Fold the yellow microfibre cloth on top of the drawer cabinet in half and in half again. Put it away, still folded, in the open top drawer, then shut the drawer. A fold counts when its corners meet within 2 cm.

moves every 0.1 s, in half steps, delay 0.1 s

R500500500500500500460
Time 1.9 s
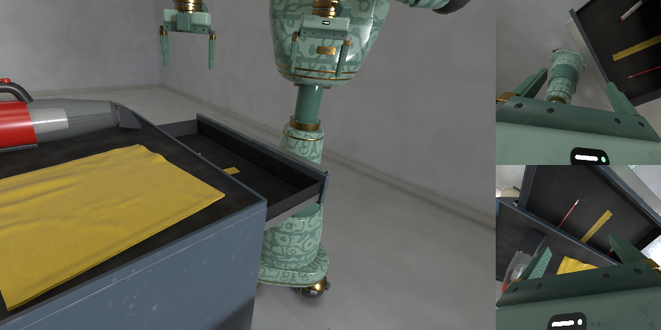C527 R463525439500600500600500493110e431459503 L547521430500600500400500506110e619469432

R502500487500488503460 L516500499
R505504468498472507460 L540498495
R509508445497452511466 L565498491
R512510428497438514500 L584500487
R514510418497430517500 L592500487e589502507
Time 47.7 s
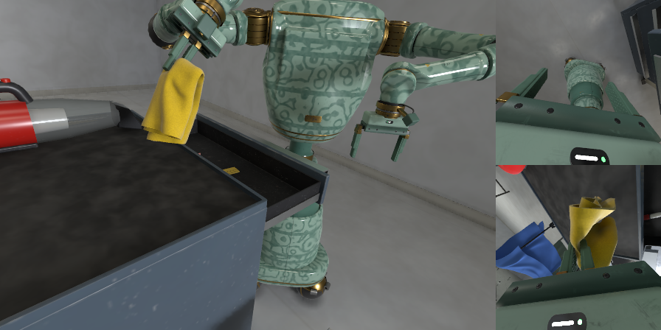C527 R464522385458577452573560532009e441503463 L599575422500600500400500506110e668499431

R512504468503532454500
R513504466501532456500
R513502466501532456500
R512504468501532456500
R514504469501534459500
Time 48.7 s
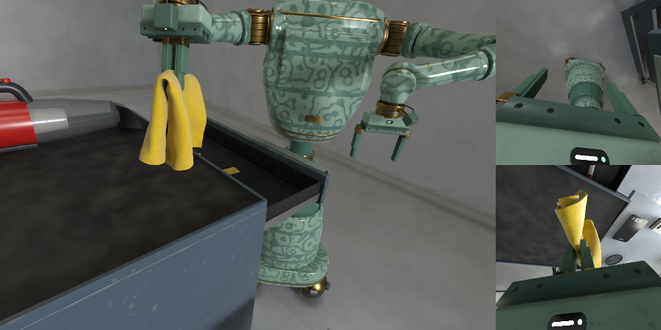C527 R471526368499596472595492471009e452500449 L599575422500600500400500506110e668499431

R512510471506544468500
R512510471506542468500
R514508469505542467500
R511506475504536471500
R509504481504530477500
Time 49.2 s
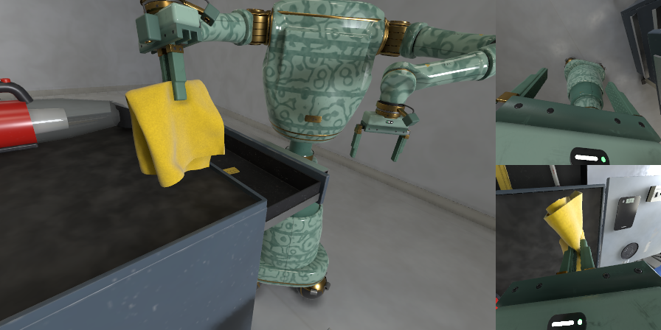C527 R474529360518595475571470437009e459499443 L599575422500600500400500506110e668499431

R505502488
R501500496501506496500
hold
R500498503
hold
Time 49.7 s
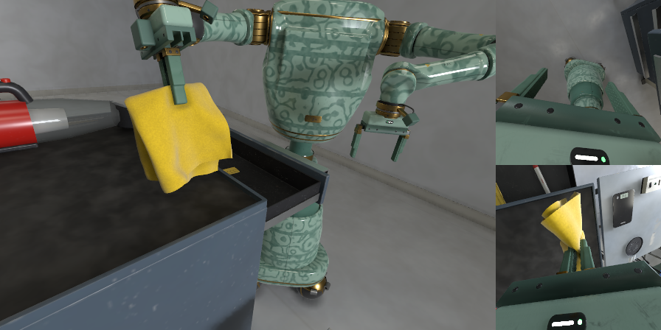C527 R475530358523594475562466429009e461499442 L599575422500600500400500506110e668499431

hold
hold
hold
hold
hold
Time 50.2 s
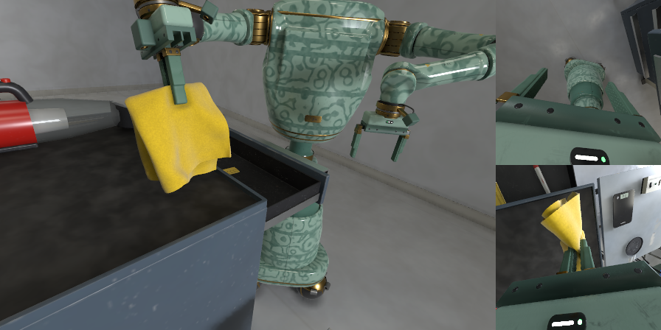C527 R475530358522594475562466429009e461499442 L599575422500600500400500506110e668499431

hold
hold
hold
hold
hold
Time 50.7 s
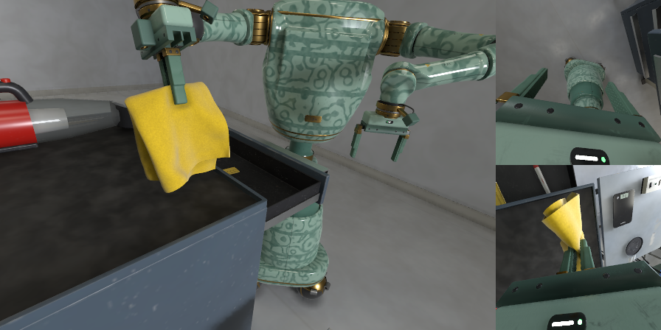C527 R475530358522594475562466429009e461499442 L599575422500600500400500506110e668499431

hold
hold
hold
hold
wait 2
R499516502498502499500
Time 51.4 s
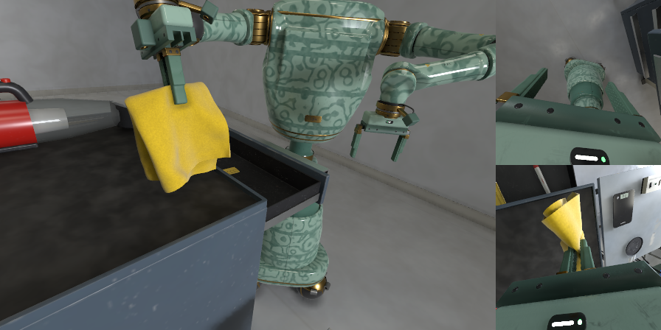C527 R475530358522594475562466429009e461499442 L599575422500600500400500506110e668499431

R496536505
R486542517495502496500
R476538527492502493500
R470534537491500489500
R467530540489500488500
